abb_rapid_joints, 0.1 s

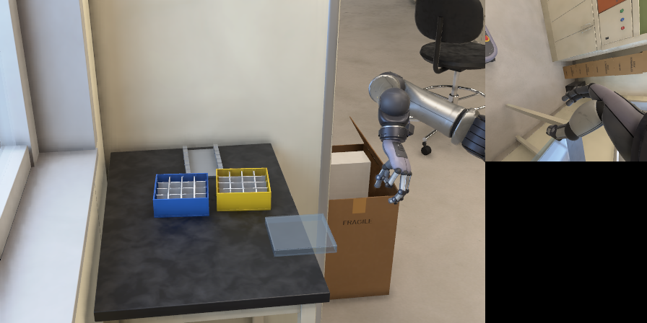R joints 116 55 91 119 -68 -66 -37, 420 -43 100, 38 -9 -92, -9 99 -13, 51, tips 13 8 104, 20 71 105, 5 71 105, -8 34 55. Torso joints 619. Base. Camera 1161 1134 845, -29 -85 -44, -95 32 0
MoveAbsJ [115.5,54.6,90.7,118.8,-67.7,-66.3,-37.0], vmax, fine, tool0;
g_MoveTo 50.7;
Set_thumb [12.6,7.7,104.5];
Set_index [19.7,71.1,105.1];
Set_middle [5.2,70.9,104.8];
Set_ring [-8.2,33.8,55.3];
Set_torso [618.8];
Set_base [0.0,0.0,0.0];

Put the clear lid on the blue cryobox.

MoveAbsJ [117.2,49.7,89.4,116.2,-70.6,-71.1,-44.2], vmax, fine, tool0;
g_MoveTo 50.8;
Set_thumb [12.6,7.1,104.5];
Set_index [19.7,71.5,105.0];
Set_middle [5.2,71.3,105.4];
Set_ring [-8.3,33.4,55.4];
Set_base [-0.1,-0.1,0.0];
